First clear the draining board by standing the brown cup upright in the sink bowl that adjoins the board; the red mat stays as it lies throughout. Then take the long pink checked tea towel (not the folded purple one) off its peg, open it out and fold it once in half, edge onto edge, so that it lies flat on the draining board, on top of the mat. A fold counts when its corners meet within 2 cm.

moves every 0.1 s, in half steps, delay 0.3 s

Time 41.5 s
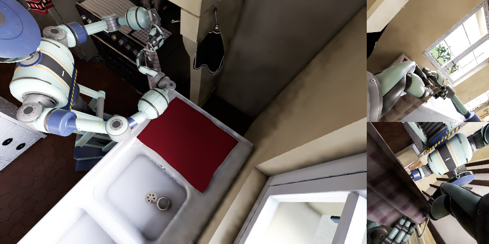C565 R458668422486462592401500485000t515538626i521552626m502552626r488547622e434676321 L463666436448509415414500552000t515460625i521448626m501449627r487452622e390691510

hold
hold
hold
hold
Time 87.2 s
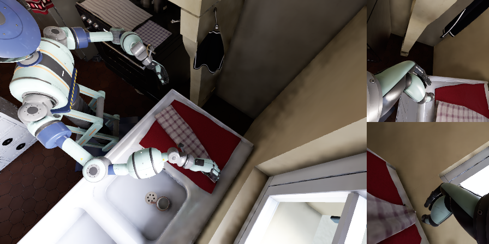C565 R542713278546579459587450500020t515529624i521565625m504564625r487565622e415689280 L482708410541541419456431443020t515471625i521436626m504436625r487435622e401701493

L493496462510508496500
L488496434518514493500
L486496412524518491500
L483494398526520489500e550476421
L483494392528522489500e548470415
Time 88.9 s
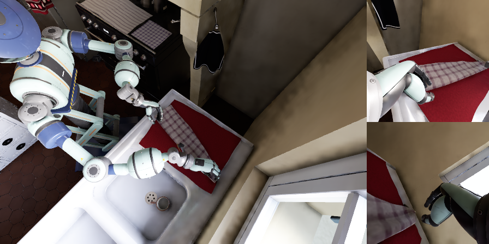C565 R543713278546579459587450500020t515529624i521565625m504564625r487565622e415689280 L473714347520576439420477445020t515471625i521436626m504436625r487435622e421682441

L489514450510510496500
L491508470506506498500
L494504486
L496500496
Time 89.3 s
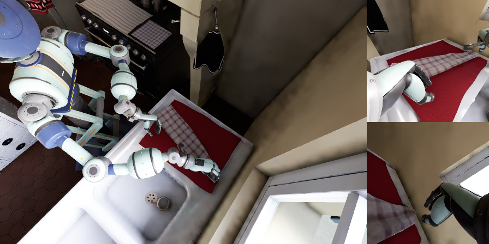C565 R543713278546579459587450500020t515529624i521565625m504564625r487565622e415688280 L471719330518582446413487452020t515471625i521436626m504436625r487435622e418679423

L496498500500500498500
hold
hold
hold
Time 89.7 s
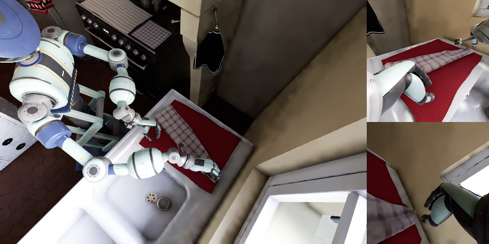C565 R543713278546579459587450500020t515529624i521565625m504564625r487565622e415688280 L470721328517583447413488453020t515471625i521436626m504436625r487435622e418679420

L498502502
L498508502
L496512500
L496510500
L496508500
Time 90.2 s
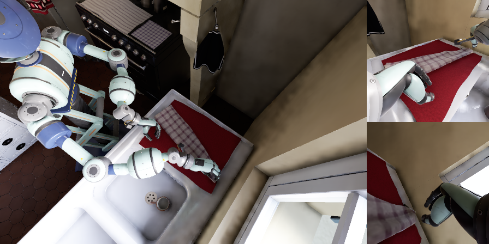C565 R543713278546579459587450500020t515529624i521565625m504564625r487565622e415688280 L471721328518583448413489453020t515471625i521436626m504436625r487435622e418679421

L498510502
L498510502
L496510502
L496510500
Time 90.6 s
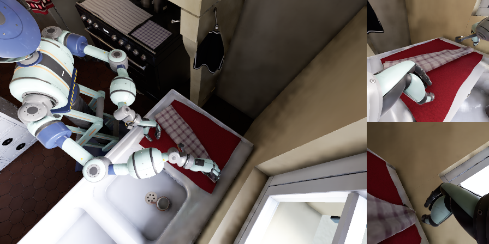C565 R543713278546579459587450500020t515529624i521565625m504564625r487565622e415688280 L471724328518583447413489453020t515471625i521436626m504436625r487435622e417681421

L496498502
L496496500
hold
hold
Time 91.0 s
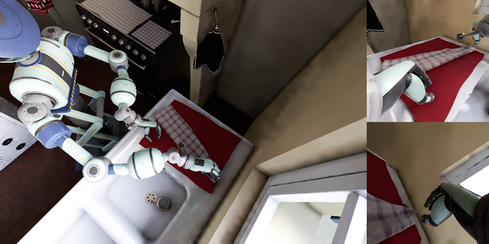C565 R543713278546579459587450500020t515529624i521565625m504564625r487565622e415688280 L471725328518583448413489453020t515471625i521436626m504436625r488436621e417682421

hold
Lr500500499
hold
L494498500
L494498504
L492498512
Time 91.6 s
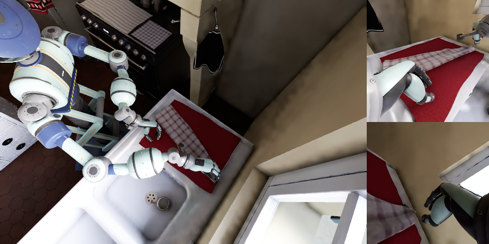C565 R543713278546579459587450500020t515529624i521565625m504564625r487565622e415688280 L471725328518583448413489453020t515471625i521436626m504436625r488435621e417682421

L490500516r500500501
L489500518
L489498518502500502500
L488498516
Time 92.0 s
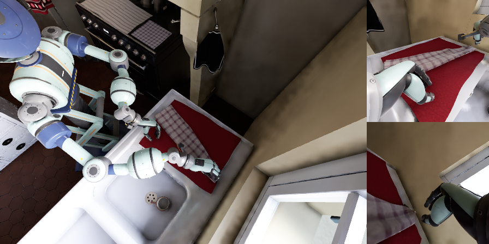C565 R543713278546579459587450500020t515529624i521565625m504564625r487565622e415688280 L470725330518583447413489453020t515471625i521436626m504436625r488435621e418682422

L490500516
L490500516
L492500512
L494500508
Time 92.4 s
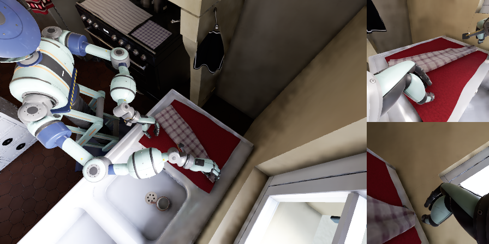C565 R543713278546579459587450500020t515529624i521565625m504564625r487565622e415688280 L468725334517584448413489453020t515471625i521436626m504436625r488435622e419682427

hold
L496498500
Lr499499500
hold
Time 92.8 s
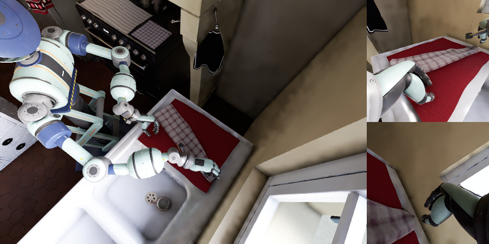C565 R543713278546579459587450500020t515529624i521565625m504564625r487565622e415688280 L467725336517584448413489453020t515471625i521436626m504436625r488436622e419683429

Rt506502501i500505501m500502500
Rt530516496i501525501m500517504r500507502
Rt547534483i504555490m500549502r498531502
Rt543550467i505567474m500565491r496559492
Rt516555457i504550472m501565475r496566476 Lr500499500
Rt495543465r498543477
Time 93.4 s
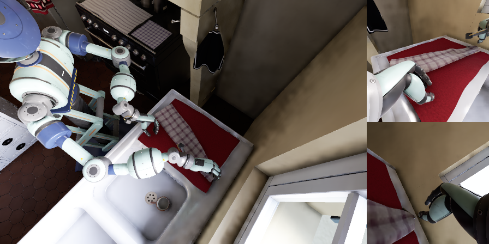C565 R543713278546579459587450500030t545544621i522593626m504585630r487576624e415688280 L467725336517584448413489453020t515471625i521436626m504436625r487435622e419683429

Rt492521481i500504495m501515488r499517487
Rt496506495i498494505m500504496r499506494
Rt499491508i493472521m499476515r500492506
Rt492477514i490441528m499429516r502450519 Lr501500500
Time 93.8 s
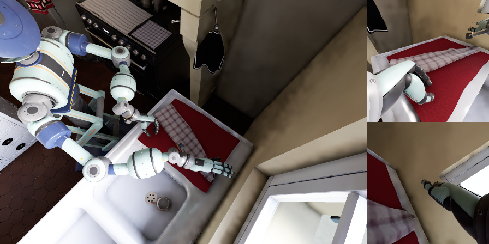C565 R543713278546579459587450500030t562601575i526642599m504649607r483640602e415688280 L467725336517584448413489453020t515471625i521436626m504436625r487435621e419683429

Rt479464512i494422518m501402482r506410498
Rt468457499i498438505m503425453r507415459
Rt471465491i500469497m502468455r505453451
Rt482480494
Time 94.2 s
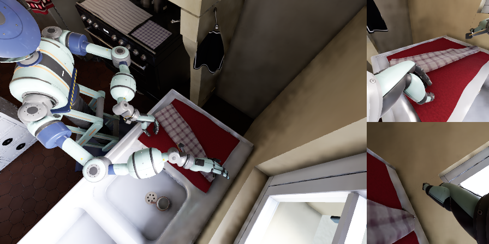C565 R543713278546579459587450500000t551580589i516584629m504575620r485586619e415688280 L467725336517584448413489453020t515471625i521436626m504436625r488435621e419683429

Rt493492498i500498499m500499494r500499492 Lr499500500
Rt496497498i501495499m500500498r500500495
R492502502r500501496
R488510504i501496499
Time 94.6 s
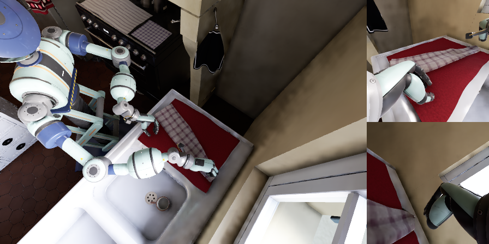C565 R543713278546579459587450500000t523547582i517552626m506543575r490539570e415688280 L467725336517584448413489453020t515471625i521436626m504436625r488435621e419683429

R484522506i500499500
R482530511
R484532510
R490528506
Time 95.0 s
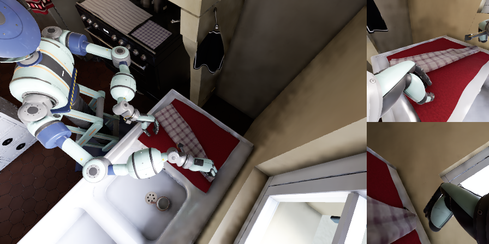C565 R541715279546579459587450501000t521545580i518547624m506543574r490540567e414690279 L467725336517584448413489453020t515471625i521436626m504436625r487435621e419683429

R498520500 Lr500501500
R504516496
R508512496
R508508494
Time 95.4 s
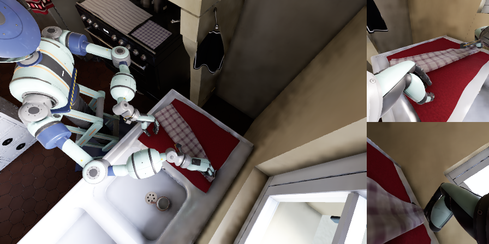C565 R540722280546579459587450500000t521545580i517547624m506543574r490540567e413693280 L467725336517584448413489453020t515471625i521436626m504436625r487435621e419683429

R506506496 Lr500500501
R506504496
R506504496
R504506498
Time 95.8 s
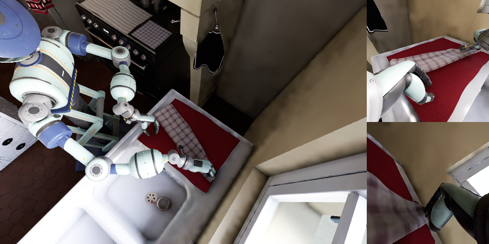C565 R543724279546579459587450500000t521545580i517547624m506543574r490540567e415694282 L467725336517584448413489453020t515471625i521436626m504436625r487436622e419683429

R502506498
R500502498 Lr500499500
Lr500499499
hold
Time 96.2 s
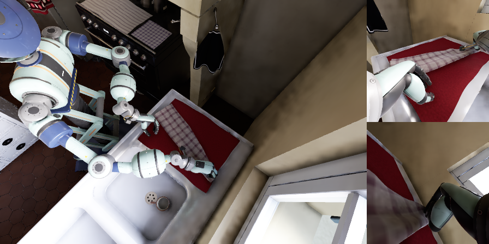C565 R545726278546579459587450501000t521545580i517547624m506543574r490540567e417694285 L467725336517584448413489453020t515471625i521436626m504436625r488436622e419683429

R494500500
R494500500
hold
hold
R494502500
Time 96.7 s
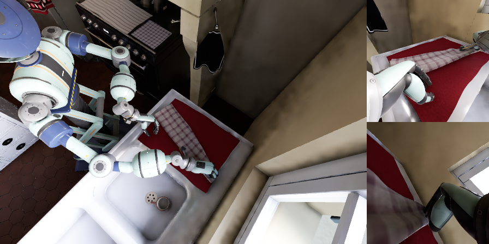C565 R545726277546579459587450501000t521545580i517547624m506543574r490540567e417694286 L467725336517584448413489453020t515471625i521436626m504436625r488435621e419683429

R494506500
R494510502 Lr500500501
R494510502
R492510502
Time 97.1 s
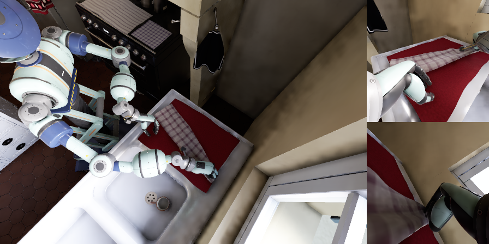C565 R546727277546579459587450500000t521545580i517547624m506543574r490540567e418694286 L467725336517584448413489453020t515471625i521436626m504436625r488435621e419683429

R492510500
R494512500i500501500
R494498500 Lr499500500
hold
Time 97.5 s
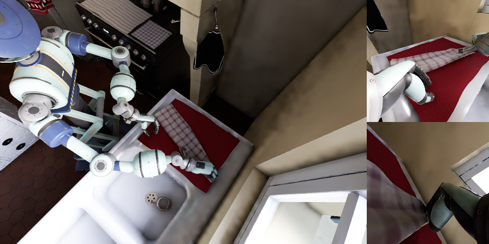C565 R546729278546579459586450501000t521545580i517548625m506543574r490540567e418695286 L467725336517584448413489453020t515471625i521436626m504436625r488435622e419683429

Ri500502501
hold
Ri499503501 Lr500499500
hold
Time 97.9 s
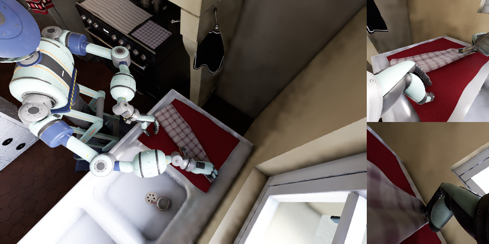C565 R546728278546579459586450501000t521544580i518547624m506543574r490540567e418695286 L467725336517584448413489453020t515471625i521436626m504436625r487436622e419683429

hold
R494494500
R494488500
R494480500i500499500
R494474500 Lr501499500
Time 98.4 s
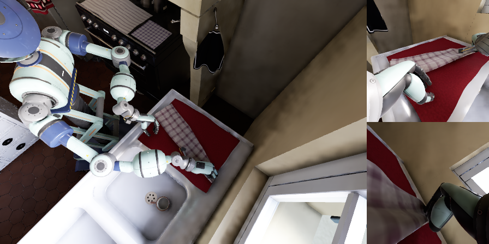C565 R545728278546579459587450501000t521544580i517549625m506543574r490540567e417695286 L467725336517584448413489453020t515471625i521436626m504436625r487435622e419683429

R490468502
R486464504
R482460507
R478458507
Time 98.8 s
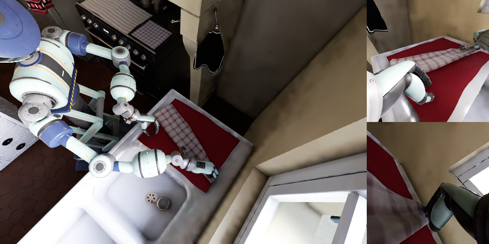C565 R545723278546579459587450501000t521544580i517548624m506543574r490540567e417693285 L467725336517584448413489453020t515471625i521436626m504436625r488435622e419683429

R480464507 Lr499500500
R486474504
R492488502
R494496500 L498498502
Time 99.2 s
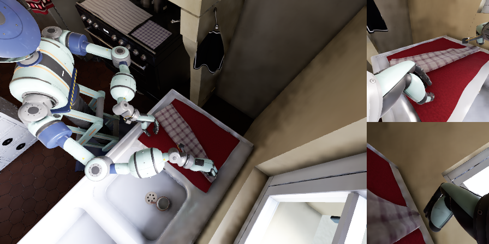C565 R542715279546579459586450500000t521544580i517548625m506543574r490540567e415691281 L467725336517584448413489453020t515471625i521436626m504436625r488435622e419683429

hold
hold
hold
hold
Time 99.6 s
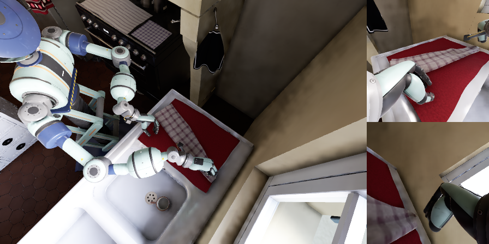C565 R542714279546579459587450500000t521544580i517548625m506543574r490540567e415690280 L467725336517584448413489453020t515471625i521436626m504436625r487435621e419683429

R496496502504506498500
R500492502508512494500
R502490504512520490500
R504486506516530488500
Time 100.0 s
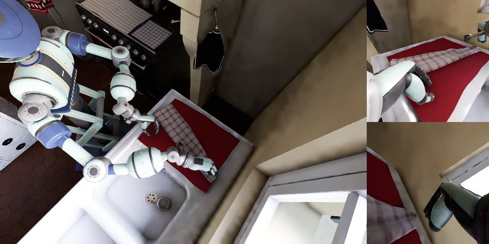C565 R542714279545579459586449498000t521544580i517548625m506543574r490540567e415690281 L467725336517584448413489453020t515471625i521436626m504436625r487435621e419683429

R504484508518536486500
R506482508518536484500
R504484508518536484500 Lr500501500
R504482506520538483500
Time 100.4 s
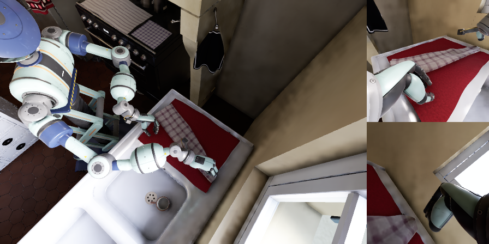C565 R544711280544580459579444475000t521544580i517548625m506543574r490540567e419692287 L467725336517584448413489453020t515471625i521436626m504436625r487435621e419683429

R504482506518536486500
R500484508516532486500
R498488506512526490500
R494492502508516494500
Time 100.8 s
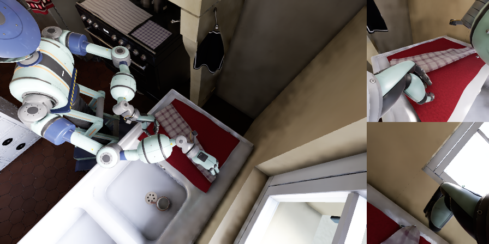C565 R546708281542580458564441450000t521544580i517548625m506543574r490540567e424692296 L467725336517584448413489453020t515471625i521436626m504436625r487436621e419683429

R490492500504508496500 Lr500499500
R488496498
hold
hold
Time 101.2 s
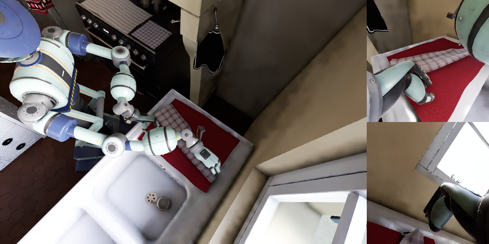C565 R547707282541581458550441436000t521544580i517548625m506543574r490540567e429688307 L467725336517584448413489453020t515471625i521436626m504436625r487436621e419683429

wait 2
R486508498498494502500
R482518497494486504500e496508494
R478532493490478506500
R476540491486470508500 Lr500500501
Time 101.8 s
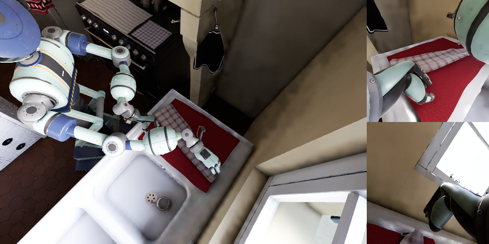C565 R547707282541581458550441436000t521544580i517548625m506543574r490540567e429688307 L467725336517584448413489453020t515471625i521436626m504436625r487435621e419683429

R476546491484468510500
R480542491486470510500
R486536492490476508500
R492528494492484506500
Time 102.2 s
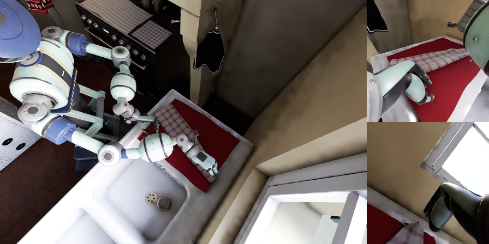C565 R544715281544579458564440453000t521544580i517548625m506543574r490540567e421695293 L467725336517584448413489453020t515471625i521436626m504436625r487435622e419683429

R500518496496492502500
R506512496 Lr500500499
R508508496
R508504496
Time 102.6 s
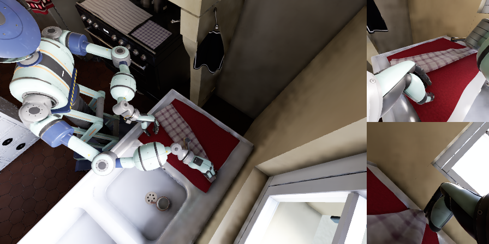C565 R543722279546579459574441468000t521544580i517548625m506543574r490540567e418697288 L467725336517584448413489453020t515471625i521436626m504436625r488435622e419683429

R506502498
R504502498
R504502498
R502504498
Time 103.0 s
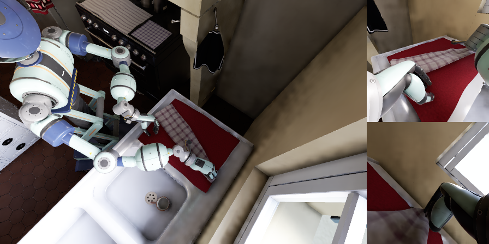C565 R545724278546579459574441468000t521544580i517548625m506543574r490540567e420697291 L467725336517584448413489453020t515471625i521436626m504436625r488435621e419683429

R498502498
R496502500
hold
hold
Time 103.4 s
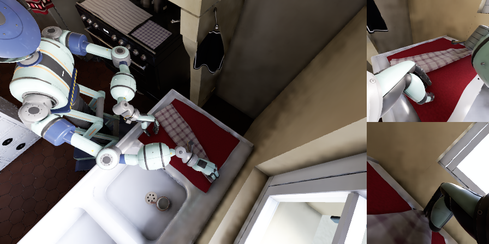C565 R548726278546579459574441468000t521544580i517548625m506543574r490540567e422696295 L467725336517584448413489453020t515471625i521436626m504436625r488435621e419683429

hold
R492498500 Lr500500501
R492502498
R492504498
R492504498
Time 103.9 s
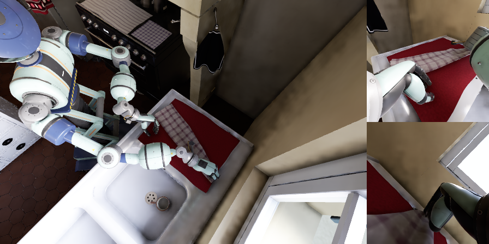C565 R549726278546579459574441468000t521544580i517548625m506543574r490540567e422696296 L467725336517584448413489453020t515471625i521436626m504436625r488435621e419683429

R492504498
R492504496
R490506496 Lr500499499
R490504498
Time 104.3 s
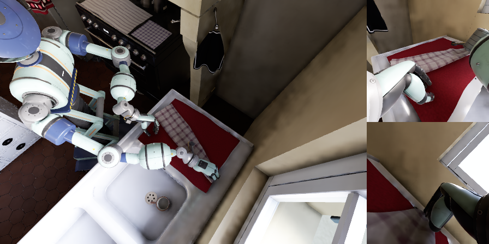C565 R549727277546579459574440468000t521544580i517548624m506543574r490540567e423697297 L467725336517584448413489453020t515471625i521436626m504436625r488435622e419683429

R490504498
hold
R490506498 Lr500501500
R490506496
